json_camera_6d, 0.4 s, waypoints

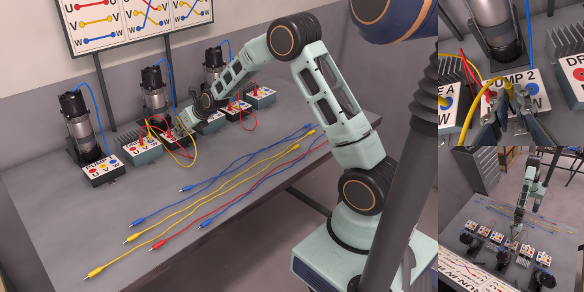R -145 -62 1256, -47 29 83, 73 -39 56, 11. Base. Camera 715, -4 -82 -56
{"arm": {"position": [-0.145, -0.062, 1.256], "rotation": [-0.488, -0.872, 0.026, 0.733, -0.393, 0.556], "gripper": 0.011}, "base": [0.000, 0.000, 0.000]}

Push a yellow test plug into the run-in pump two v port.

{"arm": {"position": [-0.145, -0.062, 1.256], "rotation": [-0.486, -0.874, 0.023, 0.733, -0.393, 0.556], "gripper": 0.022}, "base": [0.000, 0.000, 0.000]}
